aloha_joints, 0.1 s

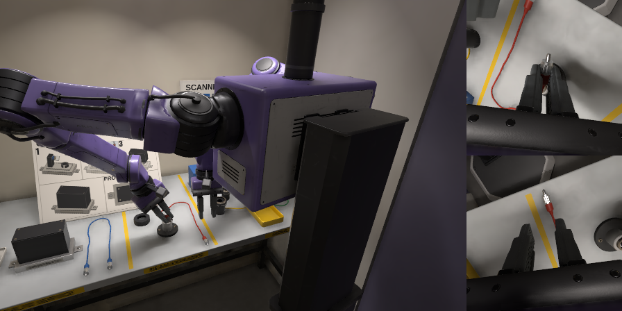R joints 103 -12 52 101 97 50 -79, 266 104 94, -18 7 -98, 30 95 1, 30. L joints 117 66 20 125 96 36 -147, 324 222 88, -8 -44 -89, -19 89 -42, 12. Torso joints 838. Base. Camera -374 448 627, 76 -51 -41, -54 -84 5
[2.049, 1.144, 0.344, 2.180, 1.673, 0.633, -2.561, 0.13, 1.791, -0.213, 0.915, 1.760, 1.686, 0.868, -1.372, 0.32, 0.838, 0.000, 0.000, 0.000]

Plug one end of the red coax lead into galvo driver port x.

[2.047, 1.146, 0.345, 2.178, 1.676, 0.634, -2.566, 0.00, 1.785, -0.217, 0.917, 1.754, 1.688, 0.872, -1.382, 0.32, 0.838, 0.000, 0.000, 0.000]
